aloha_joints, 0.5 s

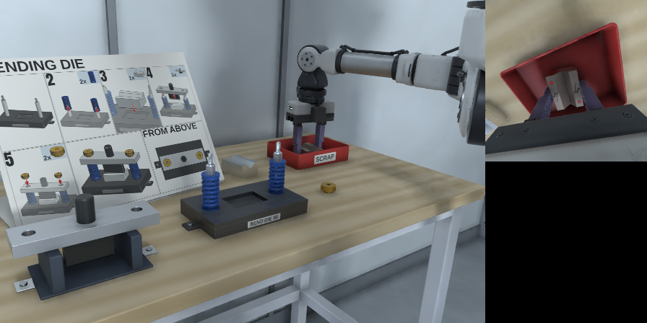R joints 60 88 -88 79 88 -91 -151, 802 -215 750, 0 0 -100, -18 -98 0, 50. Torso joints 498. Base. Camera 1 538 1061, 78 -54 -31, -56 -83 2
[1.053, 1.537, -1.544, 1.372, 1.536, -1.588, -2.640, 0.45, 0.498, 0.000, 0.000, 0.000]

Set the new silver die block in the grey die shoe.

[1.052, 1.539, -1.543, 1.371, 1.536, -1.591, -2.639, 0.58, 0.498, 0.000, 0.000, 0.000]
